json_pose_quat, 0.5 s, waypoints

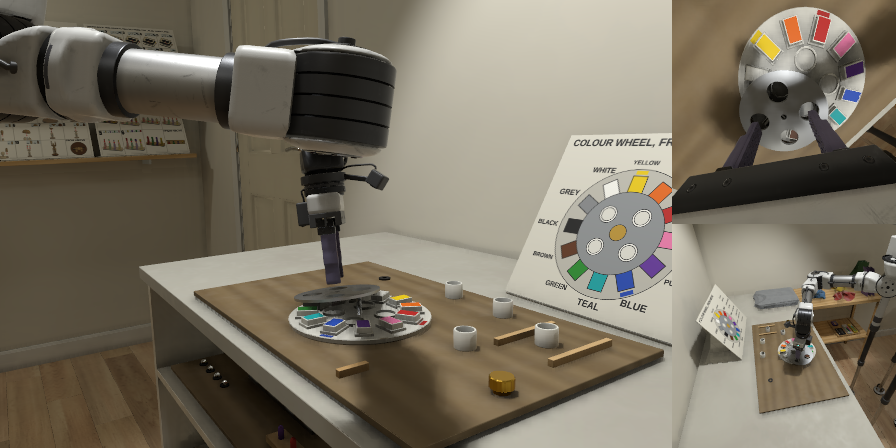R 660 73 70, 1 -16 -99, -51 -85 13, 66. Base. Camera 285 -664 273, 45 88 -15, 89 -46 -3
{"arm": {"position": [0.660, 0.073, 0.070], "rotation": [0.076, 0.961, -0.264, 0.028], "gripper": 0.066}, "base": [0.000, 0.000, 0.000]}

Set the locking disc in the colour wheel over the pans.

{"arm": {"position": [0.660, 0.070, 0.050], "rotation": [0.077, 0.961, -0.264, 0.024]}}
